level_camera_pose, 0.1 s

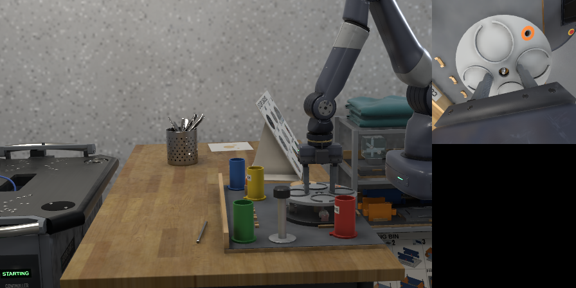R 267 446 1662, 0 100 0, 100 0 2, 58. Base. Camera 534, -1 19 98, 100 3 0
R567612666500600500600500502058 B500500500

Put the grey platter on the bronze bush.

R567612665500600500600500502050
